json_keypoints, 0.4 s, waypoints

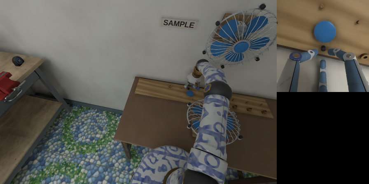R 748 -73 803, 21 0 -98, 25 97 6, 31, tips 0 -24 147, 21 12 146, -20 12 147. Base. Camera 14 168 1548, 61 14 -78, 23 -97 0
{"arm": {"points": [722.4, -72.9, 920.2, 741.5, -97.4, 801.5, 754.3, -47.7, 804.5], "thumb": [0.0, -23.7, 146.6], "index": [20.9, 12.0, 146.4], "middle": [-20.0, 12.0, 146.6]}, "base": [0.0, 0.0, 0.000]}

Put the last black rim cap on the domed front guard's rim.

{"arm": {"points": [723.4, -73.9, 919.2, 743.6, -99.3, 800.7, 756.1, -48.7, 803.5], "thumb": [0.0, -23.6, 146.7], "index": [20.6, 12.1, 146.3], "middle": [-20.7, 12.2, 146.2]}, "base": [-0.1, 0.0, 0.000]}
